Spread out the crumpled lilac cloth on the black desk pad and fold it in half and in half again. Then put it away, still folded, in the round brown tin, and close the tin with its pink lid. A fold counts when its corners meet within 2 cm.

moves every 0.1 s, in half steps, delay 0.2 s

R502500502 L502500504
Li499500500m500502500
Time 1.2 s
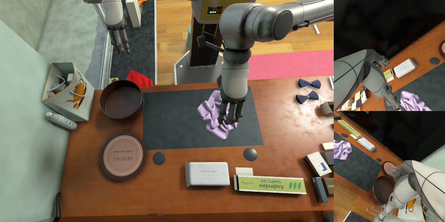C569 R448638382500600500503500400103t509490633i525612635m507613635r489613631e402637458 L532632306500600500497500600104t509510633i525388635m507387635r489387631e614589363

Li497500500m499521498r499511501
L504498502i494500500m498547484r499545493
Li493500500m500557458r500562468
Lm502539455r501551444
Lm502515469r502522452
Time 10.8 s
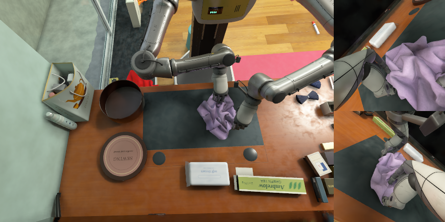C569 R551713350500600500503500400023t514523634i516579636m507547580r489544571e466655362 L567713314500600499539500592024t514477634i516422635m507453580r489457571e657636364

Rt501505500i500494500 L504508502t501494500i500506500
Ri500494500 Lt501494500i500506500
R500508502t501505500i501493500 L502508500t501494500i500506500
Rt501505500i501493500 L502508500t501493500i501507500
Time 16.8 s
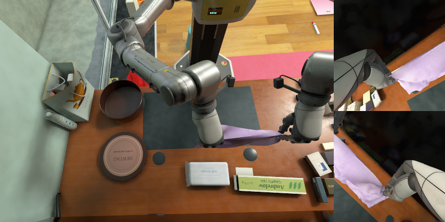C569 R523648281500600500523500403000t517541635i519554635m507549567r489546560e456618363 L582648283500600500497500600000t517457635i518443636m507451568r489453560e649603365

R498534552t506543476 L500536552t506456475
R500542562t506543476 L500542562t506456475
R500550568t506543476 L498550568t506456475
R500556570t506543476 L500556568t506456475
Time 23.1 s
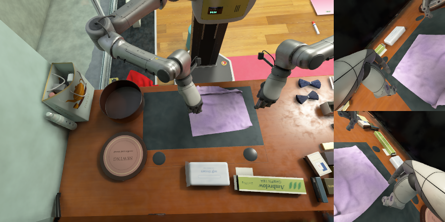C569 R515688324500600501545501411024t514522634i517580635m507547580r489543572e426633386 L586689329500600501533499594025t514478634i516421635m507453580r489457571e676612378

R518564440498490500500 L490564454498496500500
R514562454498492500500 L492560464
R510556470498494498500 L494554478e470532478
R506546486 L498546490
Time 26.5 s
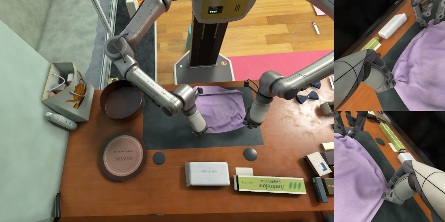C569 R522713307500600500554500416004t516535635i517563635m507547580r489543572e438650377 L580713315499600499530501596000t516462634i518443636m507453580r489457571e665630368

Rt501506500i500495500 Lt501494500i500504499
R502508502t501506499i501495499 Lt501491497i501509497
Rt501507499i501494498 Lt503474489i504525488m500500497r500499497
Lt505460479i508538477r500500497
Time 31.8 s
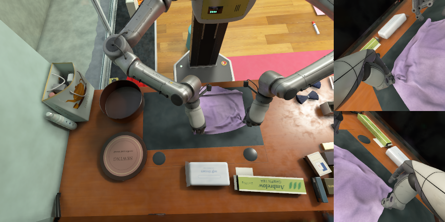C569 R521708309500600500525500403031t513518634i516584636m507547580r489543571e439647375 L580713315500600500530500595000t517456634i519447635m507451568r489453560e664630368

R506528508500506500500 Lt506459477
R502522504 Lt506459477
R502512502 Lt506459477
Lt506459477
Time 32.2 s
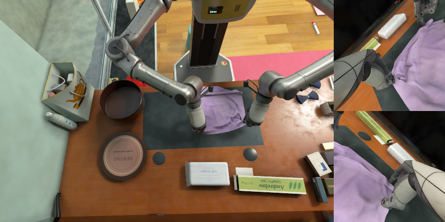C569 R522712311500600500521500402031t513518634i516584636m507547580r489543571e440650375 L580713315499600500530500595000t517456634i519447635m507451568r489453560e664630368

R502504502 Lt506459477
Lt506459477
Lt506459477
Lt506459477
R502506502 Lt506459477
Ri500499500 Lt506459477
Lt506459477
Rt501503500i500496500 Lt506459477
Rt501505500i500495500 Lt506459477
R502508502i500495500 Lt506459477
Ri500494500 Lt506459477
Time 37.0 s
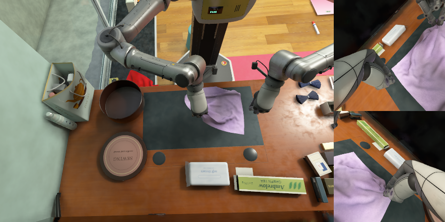C569 R522689322500600507517507402000t517539634i518555635m507548568r489547560e437637376 L580689325500600507531493595000t518456634i518447635m507451568r489453560e669615372

R500414560518500502500t506543477 L500416558518502500500t505475488i505525487m500499497
R502416562520500500500t506543477 L498416562518500502500t503486494i503514494r500499498
R502418564520500500500t506543477 L500420562518500502500t502493496i502508497m500499497r499499498
R500424564518500502500t506543477 L500426564518500500500t500500499i498501500m500500499e496458512
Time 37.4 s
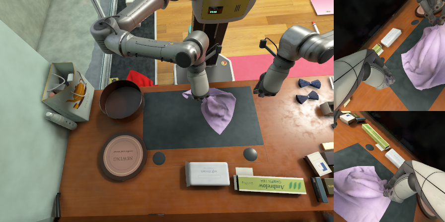C569 R521670335500598518517518403000t517539634i518555635m507548568r489547560e436626376 L580670337499598518531483594000t518456634i519446635m507450565r489452559e672605377

R500432564518498502500t506543477 L500432564518500500500t500500499i496500500m500501503r500501502e492462510
R500440564518498502500t506543477 L498438564518500500500m500502506r501502504e494470508
R500446564516500502500t506543477 L498446564516500500500m500502507r501502505e494476506
R502452564514500500500t506543477 L500454564516502500500r500501504e494476506
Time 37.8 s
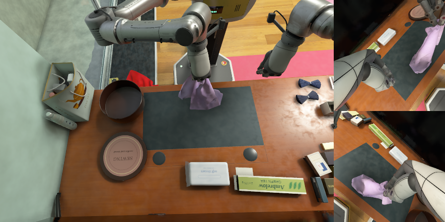C569 R521654349499595530517529406000t517539634i518555635m507548568r489547560e435617377 L580654351499596529531472591000t517458633i519445636m507451566r489453559e674597381

R502460560514500500500t506543477 L500462560514502500500m500500503
R500468552512500502500t506543477 L500468552512500500500r500500502
R502476538510500502500t506543477 L500476540508500500500t501497499m500500501
R504482526t506543477 L500484526506500502500
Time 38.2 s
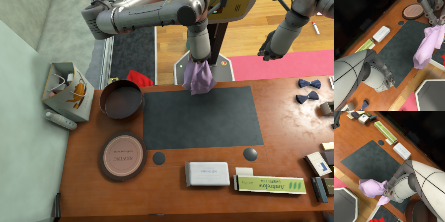C569 R521645362499592538517538409000t517539634i518555635m507548568r489547560e435611379 L579645364499592538531464588000t517459633i519445636m507452572r489455564e675591385

R504490516504498500500t506543477 L502492516m500500501
R502496508t506543477 Li500502499r500501500
R502500504502500500500t506543477
R502500502t506543477 L502500502
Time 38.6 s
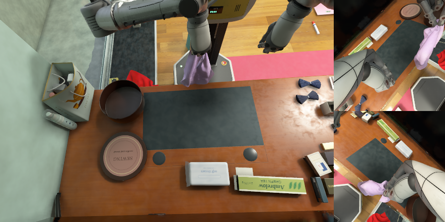C569 R521641367499591542517541411000t517539634i518555635m507548568r489547560e436609379 L579642369498591542532461587000t517458633i519445636m507452573r489455565e675590386

Rt506543477
Rt506543477
Rt506543477 Li501499500
Rt506543477
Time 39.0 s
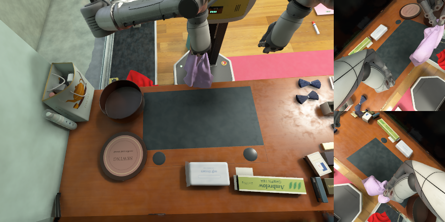C569 R521641367499591542517542411000t517539634i518555635m507548568r489547560e436609379 L579642369498591542532461586000t517460633i519448635m507452574r489456565e675590386

Rt506543477 Li500499500
Rt506543477 Lt501496499
Rt506543477 Li500498500
Rt506543477
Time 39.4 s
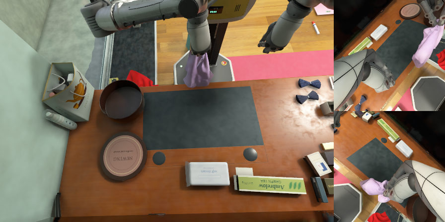C569 R521641367499591542517542411000t517539634i518555635m507548568r489547560e436609379 L579642369498591542532461586000t517460633i519447635m507452574r489456565e675590386

Rt506543477 Lt501496499
Rt506543477 Lt501497499
Rt506543477
Rt506543477
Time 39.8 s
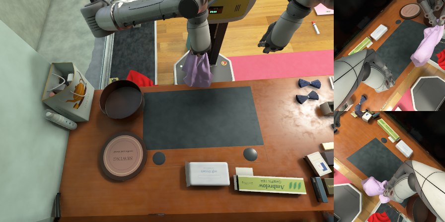C569 R521641367499591542517542411000t517539634i518555635m507548568r489547560e436609379 L579642369498591542532461586000t517460633i520447635m507452574r489456565e675590386

Rt506543477
Rt506543477
Rt506543477
Rt506543477
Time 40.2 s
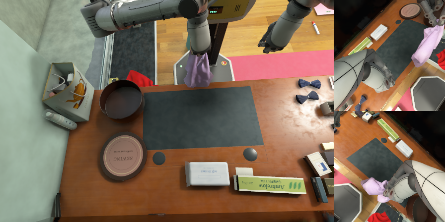C569 R521641367499591542517542411000t517539634i518555635m507548568r489547560e436609379 L579642369498591542532461586000t517460633i520447635m507452574r489456565e675590386

Rt506543477
Rt506543477
Rt506543477
Rt506543477 Li500498500
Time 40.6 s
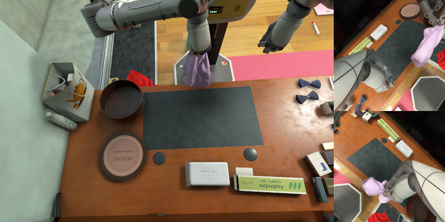C569 R521641367499591542517542411000t517539634i518555635m507548568r489547560e436609379 L579642369498591542532461586000t517460633i520447635m507452574r489456565e675590386

Rt506543477
Rt506543477
Rt506543477
Rt506543477
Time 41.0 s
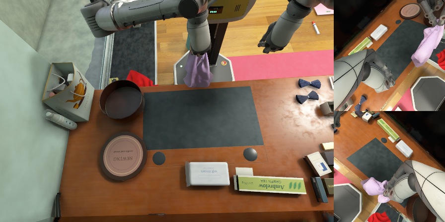C569 R521641367499591542517542411000t517539634i518555635m507548568r489547560e436609379 L579642369498591542532461586000t517460633i520447635m507452574r489456565e675590386

Rt506543477
Rt506543477i510458473 Li500497500
Rt506543477
Rt506543477
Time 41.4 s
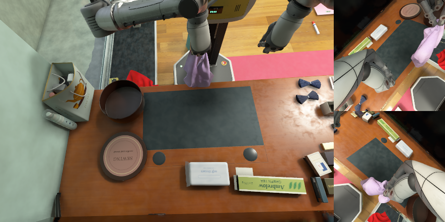C569 R521641367499591542517542411000t517539634i518555635m507548568r489547560e436609379 L579642369498591542532461586000t517460633i520447635m507452574r489456565e675590386

Rt506543476i510458472
Rt506543476
Rt506543476
Rt506543477
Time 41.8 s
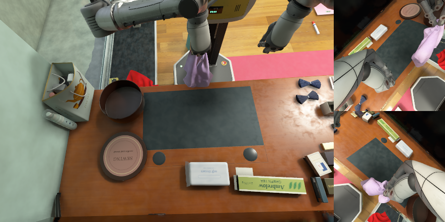C569 R521641367499591542517542411000t517540634i518555635m507548568r489547560e436609379 L579642369498591542532461586000t517460633i520447635m507452574r489456565e675590386

Rt506543477
Rt506543476
Rt506543476
Rt506543476
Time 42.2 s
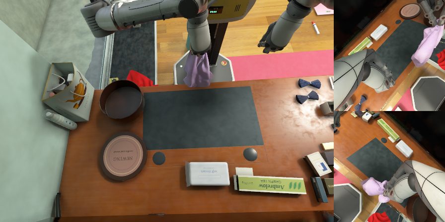C569 R521641367499591542517542411000t517540634i518555635m507548568r489547560e436609379 L579642369498591542532461586000t517460633i520447635m507452574r489456565e675590386

Rt506543477
Rt506543477
Rt506543476
Rt506543476 Lt501498499
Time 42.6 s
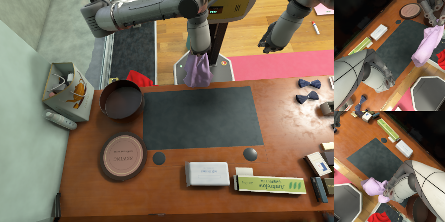C569 R521641367499591542517542411000t517540634i518555635m507548568r489547560e436609379 L579642369498591542532461586000t517460633i520447635m507452574r489456565e675590386

R502496500500504500500t506543476 L504502500t499504500i499491502m500500501r500500501
R502492498500508502500t506543477 L506504498500498502500t497521501i498471504m500501504r500501504
R502488494500512502500t506543477 L508508496498494504500t494533500i497461502m500500506r500501506
R504482488500516502500t506543476e496482508 L512510494496490508500t496529499i498465499
R504474484500524502500t506543476e496464514 L514514488496488510500t498516499i499478497
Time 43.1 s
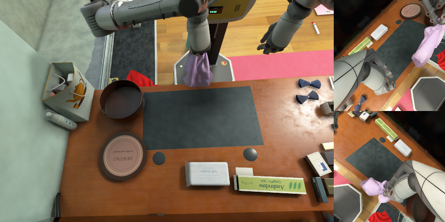C569 R520640366500591542511542410000t517540634i518555635m507548568r489547560e436608379 L580643368496591541530462587024t514479634i518424639m507453578r489457569e677591387

R502468482500530502500t506543476e502464512 L516518484496486512500t499505500i499492497
R500466478500534504500t506543477e504464510 L518520484496484514500t500500501
R500466476500536504500t506543477e506458512 L518522484494482514500t500499500
R502464476500536504500t506543476e508450516 L520522484494482514500t500498500i500501500
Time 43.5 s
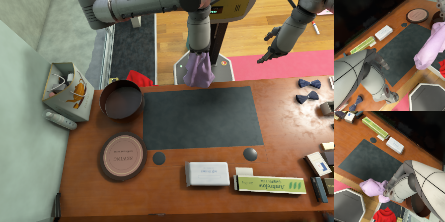C569 R521633362508590542491543410000t517539634i518555635m507548568r489547560e438600380 L582646365484591538524466591050t511495634i516404636m507452580r489457571e682594391

R502464478500536504500t506543476e508452516 L518522482494484514500
R502466478500536504500t506543476e510456514 L516522482494484514500i500501499
R502472476500536502500t506543477e510460514 L514522482494486514500
R502478474500536502500t506543477e510464514 L510522482496488516500t500499500
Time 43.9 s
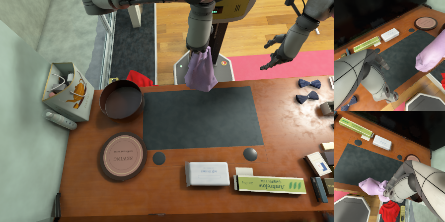C569 R521627357516590540469543415000t517539634i518555635m507548568r489547560e441591382 L584650361472590532517472594048t511493634i516405636m507452580r489457571e687597394

R502484474498536502500t506543477e512466512 L506520482496490516500i500501500
R504488474498536502500t506543477e512478504 L502518482496494516500
R504492474498536500500t506543477e512488498 L500520482496496518500
R504496474500536500500t506543477e512486500 L500520482496496518500
